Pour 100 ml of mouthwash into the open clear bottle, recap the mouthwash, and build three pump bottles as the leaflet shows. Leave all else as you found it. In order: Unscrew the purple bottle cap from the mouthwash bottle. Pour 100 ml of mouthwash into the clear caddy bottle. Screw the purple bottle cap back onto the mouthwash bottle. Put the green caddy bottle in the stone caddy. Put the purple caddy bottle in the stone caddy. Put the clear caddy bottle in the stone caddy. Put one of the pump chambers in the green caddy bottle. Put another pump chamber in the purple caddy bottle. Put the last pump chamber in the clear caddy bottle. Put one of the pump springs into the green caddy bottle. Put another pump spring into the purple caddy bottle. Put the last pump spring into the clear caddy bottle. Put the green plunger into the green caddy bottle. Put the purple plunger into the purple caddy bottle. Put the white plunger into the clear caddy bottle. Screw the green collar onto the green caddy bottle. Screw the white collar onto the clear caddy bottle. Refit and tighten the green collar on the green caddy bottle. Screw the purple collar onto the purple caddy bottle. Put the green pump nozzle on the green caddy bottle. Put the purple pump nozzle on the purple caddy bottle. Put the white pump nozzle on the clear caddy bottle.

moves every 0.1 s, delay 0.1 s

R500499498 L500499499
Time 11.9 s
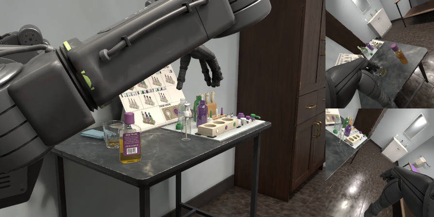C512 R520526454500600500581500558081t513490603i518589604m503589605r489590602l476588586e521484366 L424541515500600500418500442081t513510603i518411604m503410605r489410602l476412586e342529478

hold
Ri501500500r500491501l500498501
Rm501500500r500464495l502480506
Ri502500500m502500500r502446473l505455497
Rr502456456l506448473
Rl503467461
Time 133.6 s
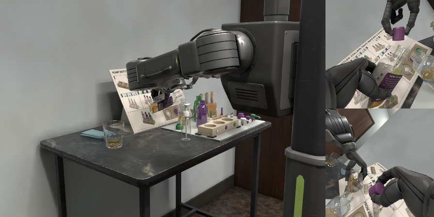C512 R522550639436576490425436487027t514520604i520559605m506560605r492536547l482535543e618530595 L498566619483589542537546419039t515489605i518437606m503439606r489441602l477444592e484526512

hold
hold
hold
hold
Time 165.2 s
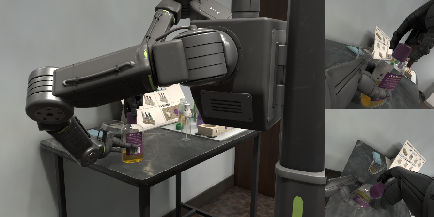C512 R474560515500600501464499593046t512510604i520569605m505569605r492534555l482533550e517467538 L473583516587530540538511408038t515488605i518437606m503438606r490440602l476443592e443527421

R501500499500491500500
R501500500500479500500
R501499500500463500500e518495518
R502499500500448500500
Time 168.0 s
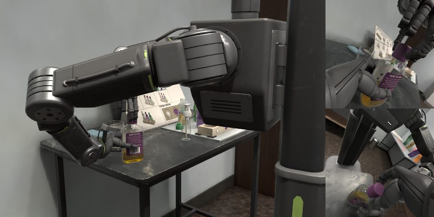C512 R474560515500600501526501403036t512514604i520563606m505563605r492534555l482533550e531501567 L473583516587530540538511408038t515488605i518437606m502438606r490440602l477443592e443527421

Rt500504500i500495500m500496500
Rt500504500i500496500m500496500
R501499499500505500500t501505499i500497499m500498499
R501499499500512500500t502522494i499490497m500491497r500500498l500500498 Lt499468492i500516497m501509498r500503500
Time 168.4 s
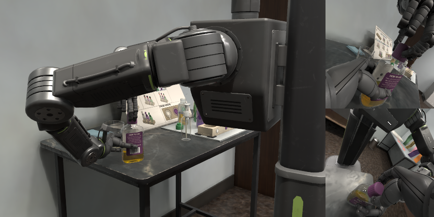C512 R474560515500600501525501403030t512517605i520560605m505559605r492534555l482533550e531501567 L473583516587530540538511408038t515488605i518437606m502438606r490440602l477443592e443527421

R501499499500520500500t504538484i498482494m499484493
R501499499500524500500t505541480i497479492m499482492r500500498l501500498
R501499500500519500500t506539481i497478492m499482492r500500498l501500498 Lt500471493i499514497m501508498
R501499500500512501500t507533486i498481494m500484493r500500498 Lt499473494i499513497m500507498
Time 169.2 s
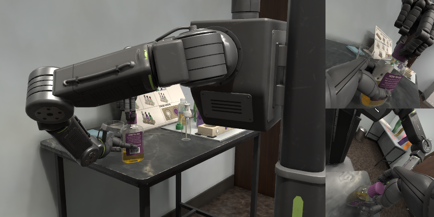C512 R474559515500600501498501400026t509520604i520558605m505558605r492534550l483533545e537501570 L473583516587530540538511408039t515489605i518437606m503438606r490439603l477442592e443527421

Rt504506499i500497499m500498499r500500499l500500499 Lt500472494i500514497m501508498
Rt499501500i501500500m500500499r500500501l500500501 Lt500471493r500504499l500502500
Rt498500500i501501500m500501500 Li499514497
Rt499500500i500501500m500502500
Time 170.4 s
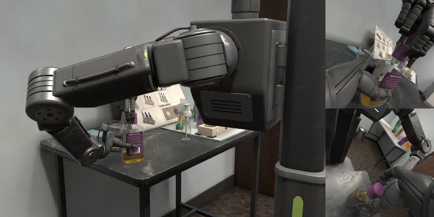C512 R474559515500600501498501400047t512509604i520569605m505569605r492534554l482533548e537501570 L473583516587530540538511408038t515489605i518437606m503438606r489440602l476443591e443527421

R501500500499499502500r499500502
R502500500498496507500 Lt499472494l501501500
R503500500496493512500
R503500501495491516500e516509508 Lt499473494
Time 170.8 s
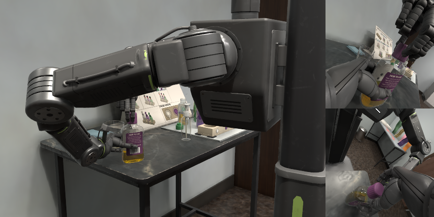C512 R474559515494600499502499400047t512509605i520569605m505569605r491534555l482533550e539502571 L473583516587530540538511408039t515489605i518437606m503438606r489440602l477443591e443527421

R504500501494490518500 Li499513497m500507498r500503499l500501500
R504500501493489520500
R504501501493489520500
R503501501493489520500 Lt500470493i500515497m500508498
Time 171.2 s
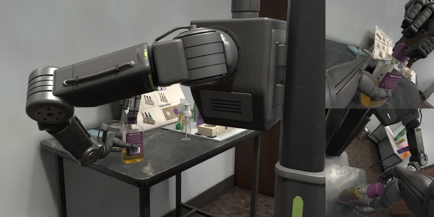C512 R475560515474596490514493401047t512509605i520569605m505569605r491534556l482533550e545506574 L473583516587530540538511408039t515489605i517437606m503438606r489440602l477443591e443527421

R503501501493489520500 Lt500468492i500516496m500509497
R503501501493489520500
R503502501493489521500 Lt500469492
R504502501493489521500
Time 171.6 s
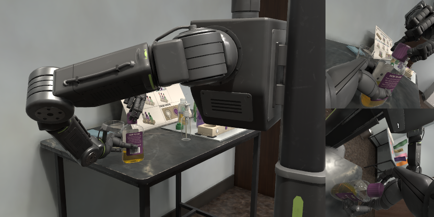C512 R475560515456587478528490405047t512509605i520569605m505569605r491534556l482533550e552512576 L473583516587530540538511408038t515489605i518437606m502439606r489440602l477443591e443527421

R503502501493489520500 Lt500468492
R503502501493488520500e514518501
R502502501493488520500
R502502501493489521500
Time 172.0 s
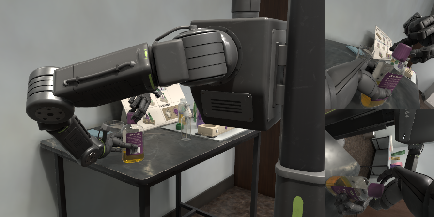C512 R475560515441573464543490410047t512509605i520569605m505569605r491534556l482533550e557518577 L473583516587530540538511408038t515489605i518437606m502439606r489440602l477443591e443527421

R502502501493489521500
R502502501493489521500
R502502501493489520500
R501503501493489520500e505529493
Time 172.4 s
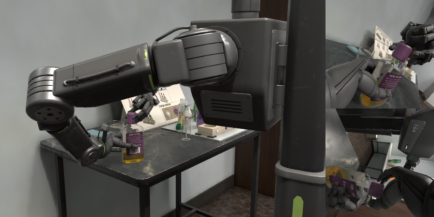C512 R475560516432555451555494417047t512509605i520569605m505569605r491534556l482533550e560525576 L473583516587530540538511408038t515489605i518437606m502439606r489440602l477443591e443527421

R502502500493489519500
R501502500494491517500e503530491
R501502500496493512500
R501501500497496507500
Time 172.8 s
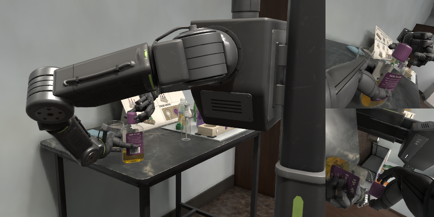C512 R475560516429537440564500424047t512509605i520569605m505569605r491534556l482533550e562534574 L473583516587530540538511408038t515489605i518437606m502439606r489440602l477443591e443527421

hold
hold
hold
hold
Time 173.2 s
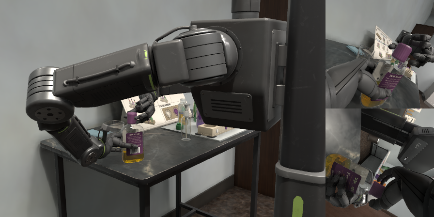C512 R475560516429534438566501425047t512509605i520569605m505569605r491534556l482533550e562535573 L473583516587530540538511408038t515489605i518437606m502439606r489440602l477443591e443527421

R501500500499500500500t501506500i500494501m500495501e500505498
R502500501t501511500i500488501m500489501e501507497 Lt499468491
R502500501498500500500t500512500i500488500m500488500
Rt500504499i499497499m500497499
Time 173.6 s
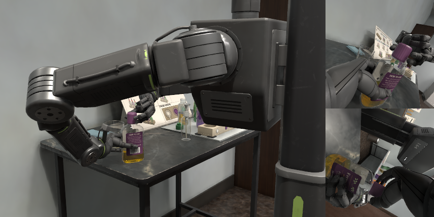C512 R475561516429534438566500425030t513517605i521560606m505560606r491534556l482533550e562536573 L473583516587530540538511408038t515489605i518437606m502439606r489440602l477443591e443527421

R501499500t501518495i498492497m500493497r500500498l500500499
R501499500500501500500t504533487i498484495m499486494l501500498
R501499499500503500500t505541481i498479493m499481492r500500497
R502499499500506500500i498479493l501501498e508504499
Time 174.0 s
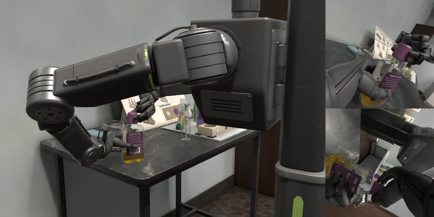C512 R475560516429533439565499424027t513520604i520559605m505559605r491534554l482533548e563537573 L474583516587530540538511408038t515488605i518437606m502438606r489440602l477443591e443527421

R502499498500510500500t505540480i497477492m499480491r500500498l501500498
R502499498500513500500r500500498e518510497
R502499497500515500500r500500498l500500498
R502499498500517500500t505540480i497479493m500481492r500500498l500500498e523510496
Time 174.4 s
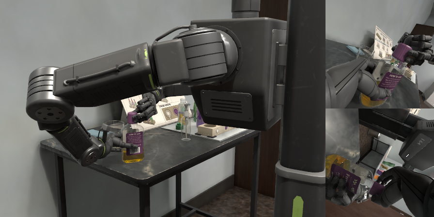C512 R476561516422534448555499417026t512519604i521558605m504558605r492534551l483533546e568539572 L473583516587530540538511408038t515488605i518437606m502438606r489440602l477443591e443527421

R502499497500518500500t505538482i497480494m500483493r500500498
R502499497500519501500t505536484i497482494m500484494r500501498l500500498
R502499498500517501500t505533486i497484495m499486495r500501498
R502499498500515501500t504530489i497486496m500488496l500501499
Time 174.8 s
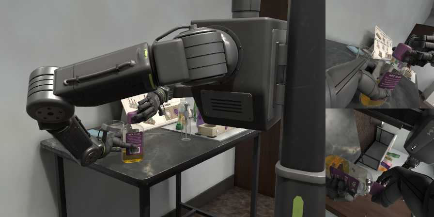C512 R476561516413534464538499407026t512519604i520558605m505558605r492534549l482533544e575540572 L473583516587530539538511408038t515488605i518437606m502438606r489439602l477442591e443526421

R501499498500510500500t504528490i498487496m500489496r500501499
R501499499t504527491i498488497r500501499
Rt504525492i499489497m499491497l500501499
Rt504527491i498488497m499490497r500501499
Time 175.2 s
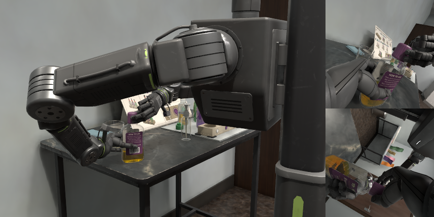C512 R476561516411534471530499405027t512518605i520557605m506558604r492535548l482534543e577539572 L473583516587530539538511408038t515488605i518437606m502438606r489439602l477442591e443526421

Rt505531488i498487496m499489496 Lt499467491i499519496m501511497r501504499
Rt506535485i498485495m499487495 Lt499466491
Rt503519495i499492498m500493498 Lt499482497i500510498m501506498r500502500l500501500
Rt500499500i501500500m501500500 Lt500501500i501500500m499500500r499500500l500501500
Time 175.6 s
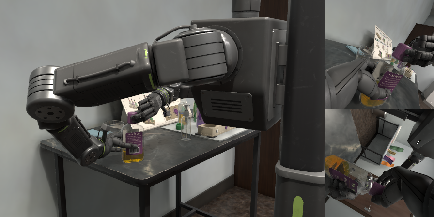C512 R476561516411534471530499405027t512518605i520558605m505558604r492536547l482535543e577539572 L473583516587530539538511408038t515488605i518436606m503438606r490439602l477442591e443526421

Ri500501500m500501500 Li500499500m500499500r500499500l500499500
Rt500499500i500502500m500502500 Lt500501500i500499500m500499500r500498500l500498500
Rt500499500i500502500m500502500 Lt499501500i500498500m500498500r500497500l500497500
Rt500498500i500503500m500503500 Lt500502500i500498500m500497500r500497500l500497500
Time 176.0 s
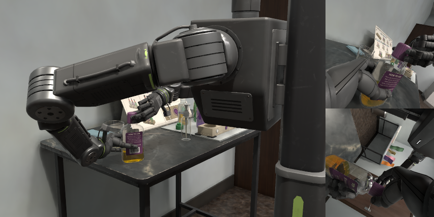C512 R476560516410534472530499405032t512516605i520560605m505560605r492536547l482535543e577539572 L473583516587530540538511408043t515490605i518434606m503436606r489437602l477440591e444526421

Rt501492499i500508500m500508500r500500502l501499502 Lt499506499i500492499m500492499r500492500l500488500
Ri500508501m500509501r500500503l501498505 Lt498509499i500488499m500488499r500487500l500485500
Rt501496500r500497504l500499503 Lt498512499i500485499m501485499r500484500l500484498
Rm500502500r500498505l500499502 Lt499512500i500488500m501486500r500485500l500488496
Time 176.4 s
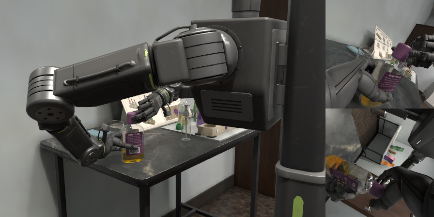C512 R476561516410534472530499404047t512509604i520568606m505569605r492535550l482533546e577539572 L473583516587530540538511408064t514499604i518422605m503424606r489424603l477424591e444527421

Rr500500503l500500501 Lt499508500i500492500l500490496
Rr500500503 Ll500494498
Rl500500501
Rr500500502l500500501 Ll500499500
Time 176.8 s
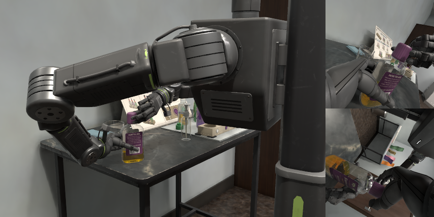C512 R476561516410534472530499404047t513509605i520569606m505569605r492534554l482533547e577539572 L473583516587530540538511408080t513507604i518414605m503415606r489415603l477416588e444527421

Rr500500501l500500501
Rr500500501l500500501
R506494500l500500501
R515486503l501500502
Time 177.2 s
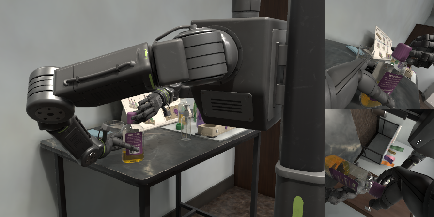C512 R476560516410534472530499404047t513509605i520569606m505569605r492534555l482533548e578539572 L473583516587530540538511408080t513507604i518414605m503415606r489415603l476414587e444527421

R519475506499503499500 L494500496
R515465510496508496500 L482499491
R506458512494512493500 L469499486
R497455512491516491500 L460499482e498495491
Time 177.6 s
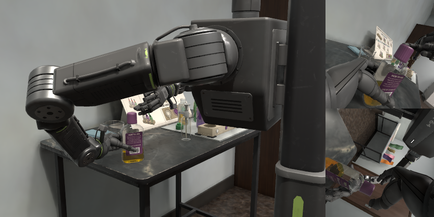C512 R481551519410537477523495403047t513509605i520569606m505569605r492534555l483533550e584532574 L469583514587530540538511408080t513507604i518414605m503415606r489415603l476414587e443525420

R491454512490518490500 L459496480500499503500e497495486
R488454512489519489500 L463491478501498508500
R488454512489519489500 L471483478501496514500
R488453512489519489500e492471507 L480477478502494519500
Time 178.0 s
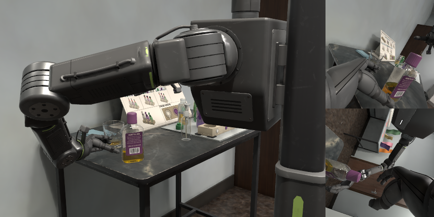C512 R477537524412546491501483402047t513509605i520569606m505569605r492534555l483533550e583523576 L457581508583536542539514409080t513507604i518414605m503415606r489414603l476414587e442522414

R488453512489519489500e489470506 L486473479502493522500
R488453512489519489500 L490471479502492523500
R487454512489519489500 L491470479502492524500
R487454512489520489500 L492470480502492524500
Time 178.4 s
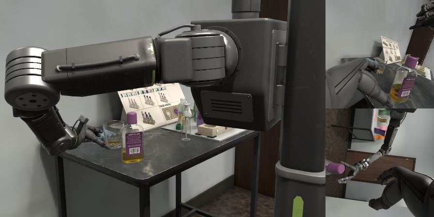C512 R473523529418557502479473406047t513509605i520569606m505569605r492534555l483533550e580514578 L452573501568554549542526413080t513507604i518414605m503415606r489414603l476414587e442515400

R487454513489520489500 L492471480502492524500
R487454513489520489500 L493471480502493524500
R487457513489520489500 L493471480502493524500
R487463513489520489500 L493471480502493525500
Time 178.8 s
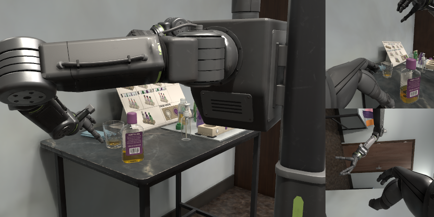C512 R469509533428568512455467417047t513509605i520569606m505569605r492534555l483533550e573507579 L449564495546569555541539417080t513507604i518414605m503415606r489414603l476414587e445511386

R487472514490520489500 L493471480502492525500
R487483514490520490500 L493472480502492524500
R487495514490520490500 L493472480502492524500
R487507514489519489500 L493472480502492524500
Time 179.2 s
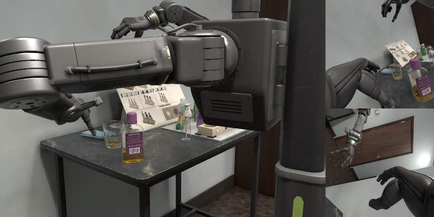C512 R465502538440578518435465433047t513509605i520569606m505569605r492534555l483533550e566503579 L445555489521578559536551421080t513507604i518414605m503415606r489414603l476414587e451512374

R487518515489519489500e484496498 L493472481502492524500
R487526515490519489500 L493473481502492524500
R487531515490520489500 L494475482502493523500
R487534515490519489500 L495478484501494520500
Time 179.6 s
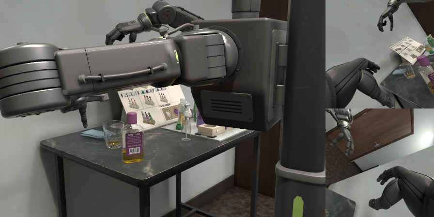C512 R460510543455587519418468453047t513509605i520569606m505569605r492534555l483533550e562502578 L442547483494579561528560425080t513507604i518414605m503415606r489414603l476414587e456513365

R487536515490519488500 L496484488501495515500
R487536515490519489500 L498490494
R487536516490520488500
R487536516490520489500
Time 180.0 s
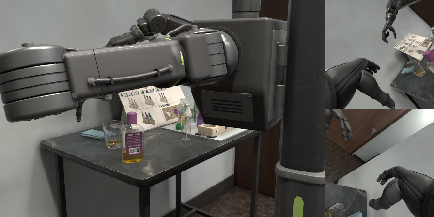C512 R456522548471594516406476475047t513509605i520569606m505569605r492534555l483533550e556505577 L440543480482577561523564427080t513507604i518414605m503415606r489414603l476414587e459513362

R487536516490519489500
R487536515490519489500e480507494
R487536515490519489500e479506494
R487536516490519489500
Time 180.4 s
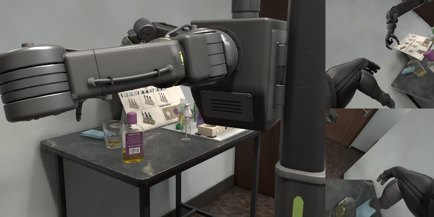C512 R452534553487599510401487498047t513509605i520569606m505569605r492534555l483533550e550507576 L440543480481577561523564427080t513507604i518414605m503415606r489414603l476414587e459513362

R488533515491518490500
R490529513492515491500
R493521509494512493500
R496512505
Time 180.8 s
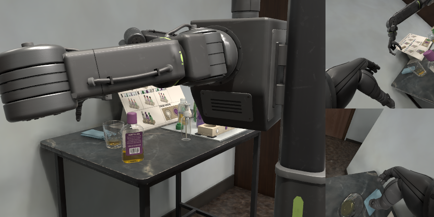C512 R448544557499600501401499517047t513509605i520569606m505569605r492534555l483533550e544510574 L440543480481577561523564427080t513507604i518414605m503415606r489414603l476414587e459513362

R499505502
hold
hold
hold
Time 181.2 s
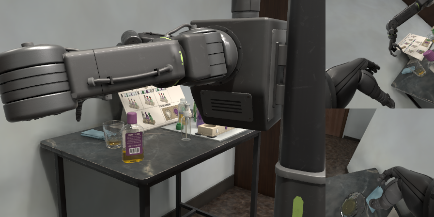C512 R448545557500600500402500519047t513509605i520569606m505569605r492534555l483533550e543510573 L440543480482577561523564427080t513507604i518414605m503415606r489414603l476414587e459513362

hold
hold
L502500500
hold
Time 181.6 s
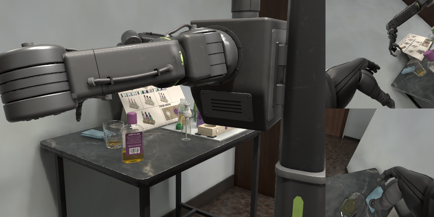C512 R448545557500600500402500519047t513509605i520569606m505569605r492534555l483533550e543510573 L440543480482577561523564427080t513507604i518414605m503415606r489414603l476414587e459513362

hold
hold
hold
B499495499
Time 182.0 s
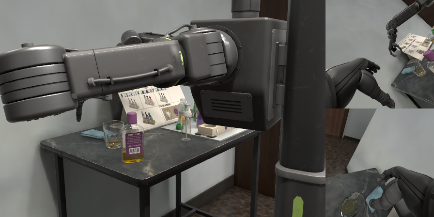C512 R448545557500600500402500519047t513509605i520569606m505569605r492534555l483533550e543510573 L440543480482577561523564427080t513507604i518414605m503415606r489414603l476414587e459513362

B498486497
L502499502 B496476494
B494467491
B492459489
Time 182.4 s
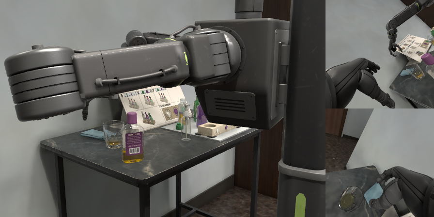C512 R456545566500600500402500521047t513509605i520569606m505569605r492534555l483533550e552510581 L447543489483577562522564426080t513507604i518414605m503415606r489414603l476414587e463513371

B491451488
B490444486
B489439485
B488436483
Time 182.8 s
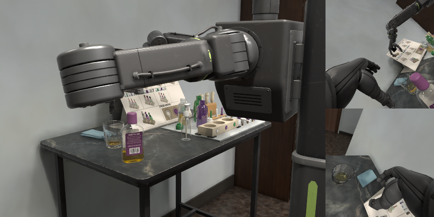C512 R476545588500600500403500525047t513509605i520569606m505569605r492534555l483533550e573510598 L464543511485577562518564426080t513507604i518414605m503415606r489414603l476414587e476513393

B487433483
B487431482
B487432483
B488434483
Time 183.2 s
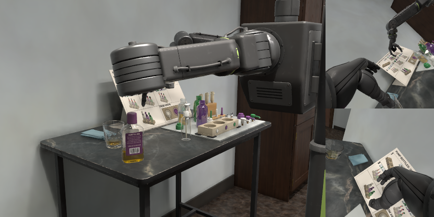C512 R504545614500600500405500530047t513509605i520569606m505569605r492534555l483533550e600510619 L488543538488577563515564425080t513507604i518414605m503415606r489414603l476414587e493513419

B488437484
B489442485
B490448487
B492455488
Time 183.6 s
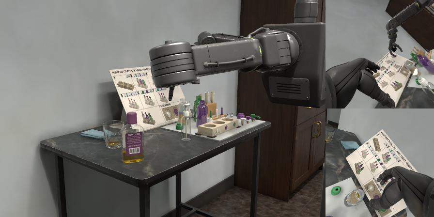C512 R529545636500600500406500534047t513509605i520569606m505569605r492534555l483533550e625510636 L510543560491577563511564424080t513507604i518414605m503415606r489414603l476414587e509513441

B493463490
B495472493
B497482496
B499491498
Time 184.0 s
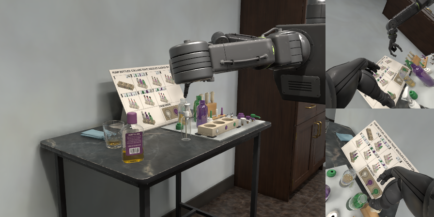C512 R542545646500600500407500536047t513509605i520569606m505569605r492534555l483533550e638510644 L521543571492577563509564424080t513507604i518414605m503415606r489414603l476414587e518513451

hold
hold
hold
hold
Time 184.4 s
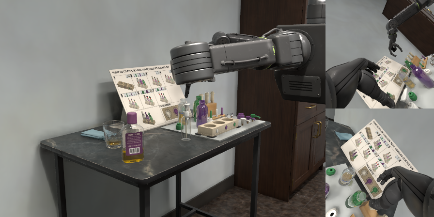C512 R542545646500600500407500536047t513509605i520569606m505569605r492534555l483533550e638510645 L520543571493577564509564424080t513507604i518414605m503415606r489414603l476414587e518513452

hold
hold
hold
R500509498t500498500i500502500m500502501
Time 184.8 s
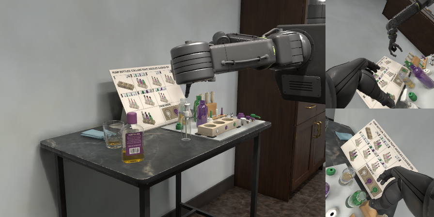C512 R542545646500600500407500536047t513509605i520569606m505569605r492534555l483533550e638510645 L521543571493577564509564424080t513507604i518414605m503415606r489414603l476414587e518513452

R500520498t500493500i500508500m500508501
R500532497t500490500i500511500m500511500
R500538496
R500537496500499501500
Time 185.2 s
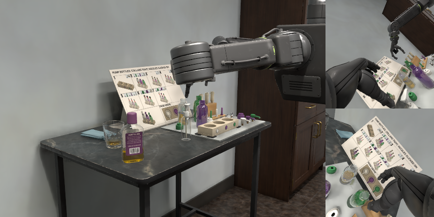C512 R541553645500600500407500536065t513501605i520579606m505579605r492534555l483533550e638514645 L521543571493577564509564424080t513507604i518414605m503415606r489414603l476414587e518513452

R500531496m500501500
R501520498
hold
R501503499500500500500
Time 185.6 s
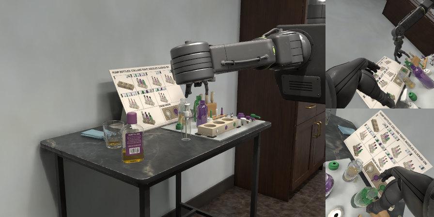C512 R541561645500600500407500536068t513499605i520580606m505580605r492534555l483533550e639518644 L521543571493577564509564424080t513507604i518414605m503415606r489414603l476414587e518513452

hold
hold
hold
R501508500
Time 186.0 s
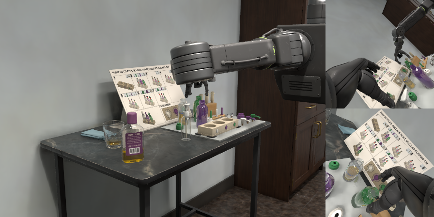C512 R541562645500600500407500536068t513499605i520580606m505580605r492534555l483533550e638518644 L521543571493577564509564424080t513507604i518414605m503415606r489414603l476414587e518513452

R501518500
R501526500
R501529500e498510498
R501529500
